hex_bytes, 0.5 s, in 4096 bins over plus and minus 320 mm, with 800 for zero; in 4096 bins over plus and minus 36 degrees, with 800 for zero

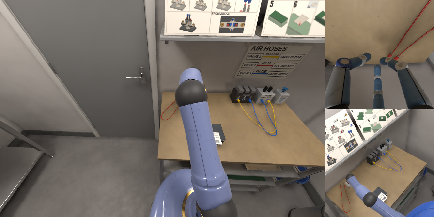R 199 584 670, 13 92 36, -77 -13 63, 24, tips 0 -32 147, 7 4 147, -20 4 149. Base. Camera 695, 0 73 68, 100 0 0

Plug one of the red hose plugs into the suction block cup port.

800800800800800800D538008008008008008008008008008149107FE
